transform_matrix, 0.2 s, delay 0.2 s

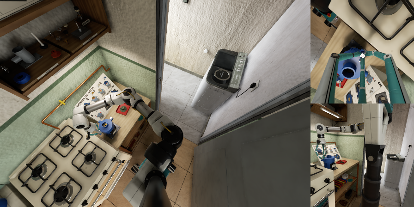R 549 55 962, 0 0 -100, 95 30 0, 12, tips 0 -11 199, 11 7 200, -10 7 199. Base. Camera 19 -54 1984, 28 -36 -89, -78 -62 0
matrix: -0.301 0.954 0.002 0.549 0.954 0.301 -0.002 0.055 -0.003 0.002 -1.000 0.962; gripper: 0.012; thumb: 0.000 -0.011 0.199; index: 0.011 0.007 0.200; middle: -0.010 0.007 0.199
base: 0.000 0.000 0.000

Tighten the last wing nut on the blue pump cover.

matrix: -0.013 1.000 0.001 0.550 1.000 0.013 -0.002 0.055 -0.002 0.001 -1.000 0.963; gripper: 0.000; thumb: 0.000 -0.003 0.197; index: 0.000 -0.001 0.196; middle: -0.001 0.000 0.196
